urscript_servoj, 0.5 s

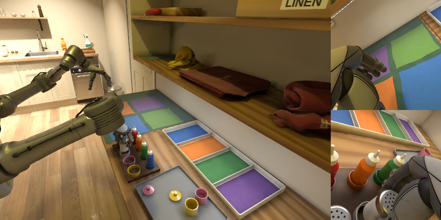R joints 104 41 -94 96 -101 97 -52, 601 -102 95, 0 0 -100, 58 -82 0, 36, tips 14 23 134, 26 75 135, 7 76 135, -11 46 60. L joints 74 62 -34 117 70 -103 61, 637 245 302, 0 0 -100, -100 0 0, 104, tips 9 10 133, 25 -112 135, 7 -113 135, -11 -113 131. Torso joints 583. Base. Camera 280 -839 699, 56 69 -46, 78 -62 2
servoj([1.8098, 0.7183, -1.6396, 1.6770, -1.7709, 1.6859, -0.9005]) # right
rq_move(165) # right
set_thumb([0.014, 0.023, 0.134]) # right
set_index([0.026, 0.075, 0.135]) # right
set_middle([0.007, 0.076, 0.135]) # right
set_ring([-0.011, 0.046, 0.060]) # right
servoj([1.2912, 1.0828, -0.5970, 2.0363, 1.2295, -1.8039, 1.0616]) # left
rq_move(0) # left
set_thumb([0.009, 0.010, 0.133]) # left
set_index([0.025, -0.112, 0.135]) # left
set_middle([0.007, -0.113, 0.135]) # left
set_ring([-0.011, -0.113, 0.131]) # left
set_torso([0.583])
set_base([0.000, 0.000, 0.0000])

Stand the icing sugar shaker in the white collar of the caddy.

servoj([1.7947, 0.7101, -1.6471, 1.6681, -1.7855, 1.6739, -0.8981]) # right
rq_move(202) # right
set_thumb([0.016, 0.047, 0.128]) # right
set_index([0.024, 0.063, 0.132]) # right
set_middle([0.006, 0.065, 0.131]) # right
set_ring([-0.011, 0.046, 0.061]) # right
